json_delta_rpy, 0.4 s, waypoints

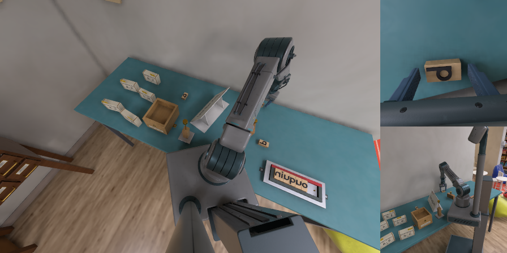R 427 -466 26, 0 0 -100, 74 67 0, 76. Base. Head -12 63. Camera -15 137 746, 44 -9 -89, -21 -98 0

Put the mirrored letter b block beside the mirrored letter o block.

{"arm": {"position": {"x": -0.1, "y": 0.1, "z": 0.0}, "rotation": {"roll": 0.0, "pitch": -0.1, "yaw": -0.7}, "grip": 0.41}, "base": {"forward": -0.1, "left": 0.0, "turn_left": 0.0}, "head": {"pan": 0.1, "tilt": -0.1}}
